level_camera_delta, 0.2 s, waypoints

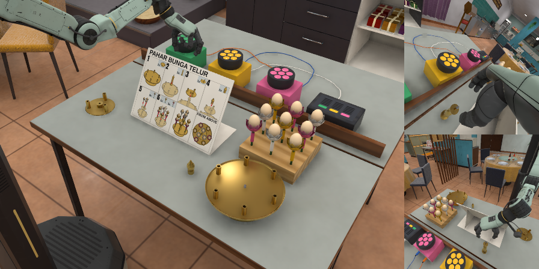R -67 828 1499, 0 100 0, 96 0 -28, 70, tips 20 12 149, 31 101 150, 8 101 150, -14 48 80. Base. Camera 1060, 0 66 75, 100 0 0

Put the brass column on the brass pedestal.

R500508500500499500496t500504500i500497500m500496500r500499500
